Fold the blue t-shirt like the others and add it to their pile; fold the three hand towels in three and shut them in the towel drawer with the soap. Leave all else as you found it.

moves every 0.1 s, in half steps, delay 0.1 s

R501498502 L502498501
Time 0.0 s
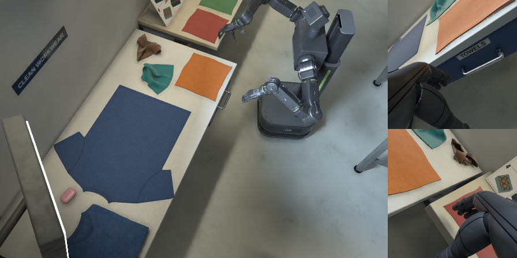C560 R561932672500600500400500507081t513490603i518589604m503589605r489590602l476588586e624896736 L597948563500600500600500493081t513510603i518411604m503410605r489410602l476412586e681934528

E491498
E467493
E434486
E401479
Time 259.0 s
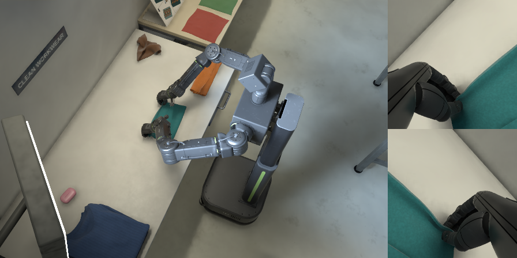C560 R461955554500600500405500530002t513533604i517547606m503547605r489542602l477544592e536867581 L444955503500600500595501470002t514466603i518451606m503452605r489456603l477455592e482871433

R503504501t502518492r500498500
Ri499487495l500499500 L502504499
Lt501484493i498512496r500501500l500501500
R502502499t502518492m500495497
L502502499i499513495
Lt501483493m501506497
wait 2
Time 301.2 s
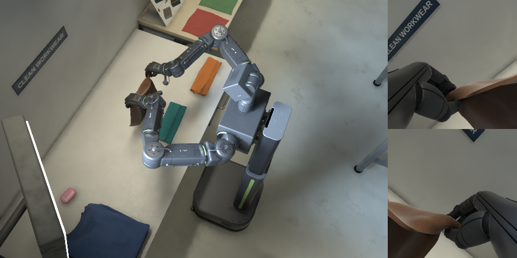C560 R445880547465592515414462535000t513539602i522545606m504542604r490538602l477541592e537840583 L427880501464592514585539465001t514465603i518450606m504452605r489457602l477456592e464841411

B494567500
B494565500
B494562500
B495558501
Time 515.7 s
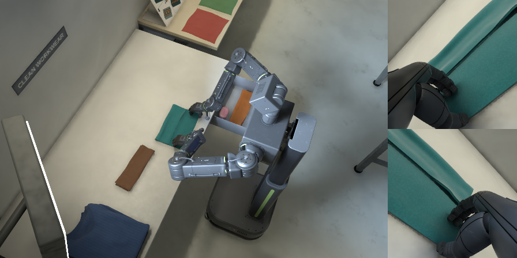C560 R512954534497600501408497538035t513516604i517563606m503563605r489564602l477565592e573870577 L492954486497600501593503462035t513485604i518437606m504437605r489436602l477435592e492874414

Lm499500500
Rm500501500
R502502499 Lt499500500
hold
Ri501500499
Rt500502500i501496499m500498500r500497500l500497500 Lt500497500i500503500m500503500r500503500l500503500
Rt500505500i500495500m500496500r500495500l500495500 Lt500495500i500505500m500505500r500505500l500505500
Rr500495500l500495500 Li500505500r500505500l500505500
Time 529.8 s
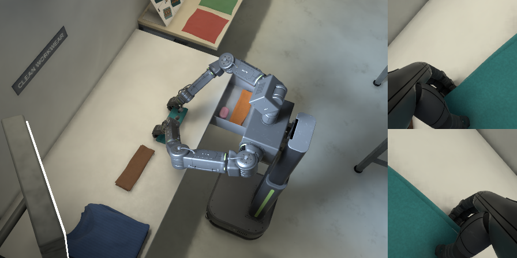C560 R480954543512599495408513537038t512512604i518563606m503562605r490563602l477564592e554867565 L463954500512599495592487463038t512488605i518437605m503438605r490437602l477434592e493872428

Rt501511499i500493499m500497500r500494500l500494500 Lt501492499i500505499m500502500r500506500l500508500
Rt502520496i500489498m500494499r500494500l500494500 Lt501483497i500509498m500504499
Rt502521495i500489497m500494498r500495500l500495500 Lt502477495i500512497m500506498r500505500
Rt501513497i500493499m500495499r500495500l500495500 Lt501483497i500508499m500506499r500504500l500504499
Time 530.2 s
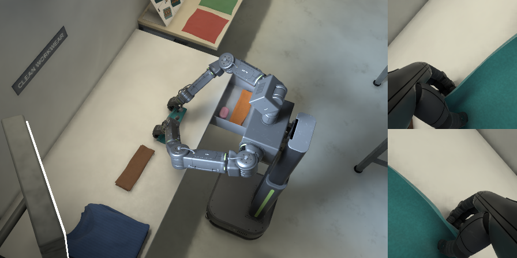C560 R480954543512599495408513537021t513523603i518555604m503558604r490557602l477558592e554867565 L463954500512599495592487463025t513480604i518444604m503441605r490442602l477441592e493872427

R500504500t500503500i500498500m500497500r500495500l500495500 Lt501494499i500504500r500505500l500504500
Rt499497501i500501501r500495500 Lt500501501i500501501m500503501r500506500l500505500
R502502499t499497502m500498501r500496500l500497500 Lt500502501r500505500l500505500
Rt499497502r500496499l500497500 L502504499t499503501r500504500
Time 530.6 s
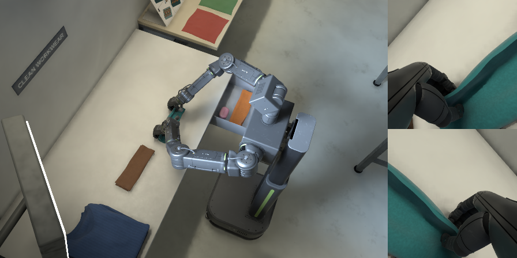C560 R479954543512599495408513537013t513527602i518552604m504554604r490552603l477553592e554867564 L463954500512599495592487463012t514472602i518449604m503446604r490448603l477446592e493872427

Rt499497502 Lt499503501m500501500r500504499l500503500
Ri500500501m500499500r500497499l500498500 Lt499503501m500501500
Ri500499501m500499500r500497500l500498500 Lt499503501
Rl500498500 Li500500501r500502500l500501500
Rm500498500r500497500l500498500 Lt500503501
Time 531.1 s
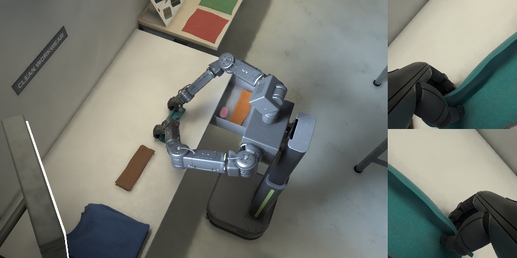C560 R479954543512599495408513537014t513526604i518552605m504553605r490549602l477550592e554867565 L463954500512599495592487463013t513474603i518449604m503447605r489451602l477450592e493872428

Rt500499500i500499500l500498500 Lr500502500l500501500
Rt500505499i500496499m500497500 Lt500496500i500503499m500503500l500501500
Rt501512497i500492498m500495499 L503502497t501489497i500507498m500505499l500501500
R502502499t502518494i499489496m500494498 Lt501483494i499510496m500506498r500502500l500501500
Rt502518494m500494498r500498500l500499500 Lt502483494i499510497m500505498r500503500l500502500
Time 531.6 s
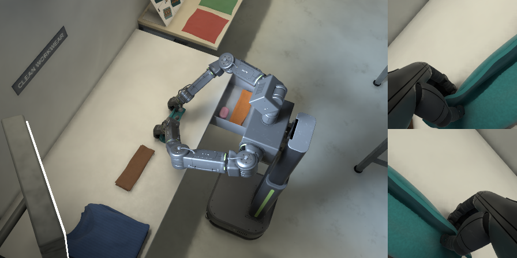C560 R479954543512599495408513537010t513528604i518549605m504550605r490547602l477547592e554867565 L463954500512599495592487463010t513473603i518451605m503449605r489452603l477451592e493872428

Rt501517493i499491496m500495498r500497500l500498500
Ri500490497 Lm501504499
Rt502517493m500495498l500498500 Lt502485494i500509497r500502500l500502500
Rr500498500 Lt502484494i500510497m500505499
Rt502518493i499489496r500498500
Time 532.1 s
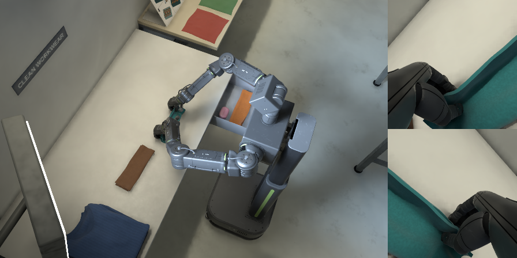C560 R479954543512599495408513537005t513530603i518547605m503547604r490544602l477545592e554867564 L463954500512599495592487463005t513470603i517453605m504452604r489455603l477454592e493872427

Rm501495499r500497500l500499500 Lr500502499l500501500
Rl500499500 Lt502483494i499510496m501505498l500502500
Rm501494498 Lm501506498
Rt502519493i500488496r500498499l500499500 Lt502482493i499511496r500502500
Rl500499500
Ll500501500
Rt501520492m500494498l500499500 Lm500506498
Rr500498500l500499500 Lt502481493r501501500
R503500497i498488495 L501500497i500511496
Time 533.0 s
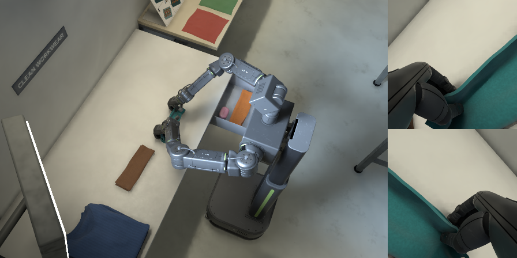C560 R479954543512599495408513537005t514529604i519546606m504546605r489542603l477542592e554867565 L463954500512599495592487463004t513470603i517454605m503453605r489458603l477457592e493872427

R503494497l500499500 L501494497499500498500i500512496
R506486498499500498500t501521492 L503486497m500507497r500502499l500501500
R507476497499500496500 L507474495499500496500t502480492
R512462497498500494500m500494497 L509460496498500494500i498512495
R513450495497500493500r500498499 L511446496497502493500m501507497l500501500
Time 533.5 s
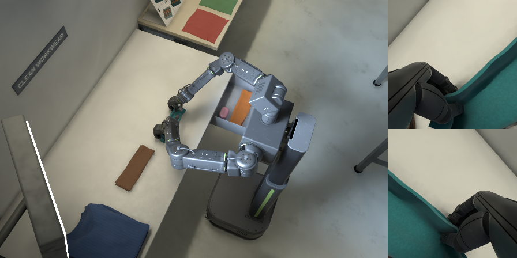C560 R480952543513599495408514537004t514529604i519546606m504546605r489541603l477542592e554866565 L463952500513599495592486463003t514470604i519454606m503454605r490459602l477458592e493871427

R515448494497500493500i498487495m500493497 L513442495497502493500r500501500
R513450495497500493500 L513446495497502493500
R511460496l500499500 L511456496497500493500
R509468496500500494500t501522491 L507468497i498512495
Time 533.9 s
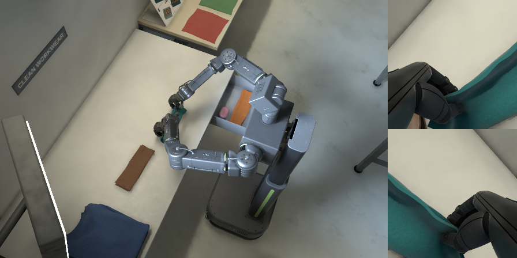C560 R482945542516598493409517537004t514529604i519546606m503545605r489541603l477542592e556861567 L465944500516598493591482462003t514470604i519454606m503454605r489460602l477459592e491866424

R507480495
hold
hold
Li499513495
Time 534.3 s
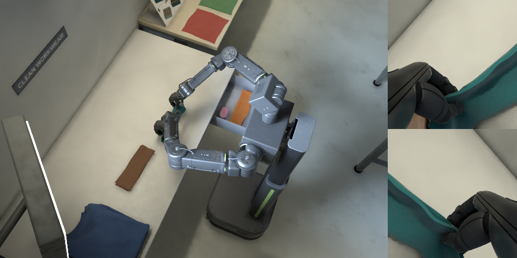C560 R483941542519598493409520537004t514529604i519546606m503545605r489540603l477541592e556859568 L466940499518598492591480463003t513470604i518454606m503454605r489460602l477459592e491864424

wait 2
Lt501479492r500501500
R503498497 L503496497
R508494493 L508494493m501507497l500501500
R516488485e500490500 L516488485e496486491
R526480472e507484506 L529480475499500498500m501508497r500501500
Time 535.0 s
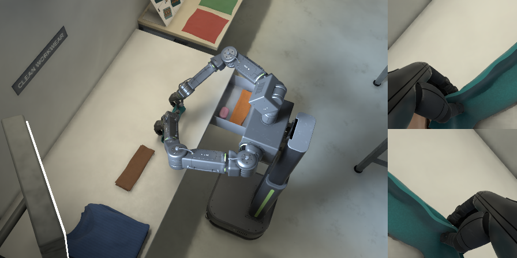C560 R483941541519598493409520537004t514529604i519546606m503545605r489540603l477541592e556859568 L466940499519598492591480463003t514470604i519455606m503454605r489461602l477459592e491864423

R538474461497500499500e507480508 L542474464t501478491
R550470448 L555470454499500496500
R560470441497502497500 L564472446i498513494
R566476434 L570474439
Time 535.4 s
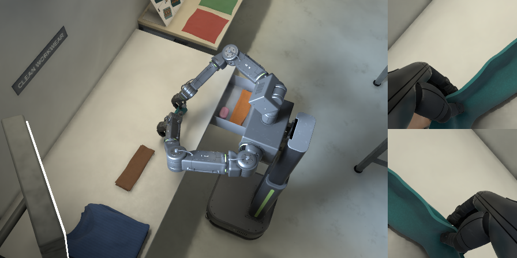C560 R488937536519598492409520537004t514529604i519546606m503545605r489540603l477541592e558856570 L471937495519598492591479463003t514470604i519455606m503454606r489462602l477460592e490860418

R572482432 L574480433e499480438
R576488433 L576486433
R577492434 L575490435
R571494441e497500497 L570492439
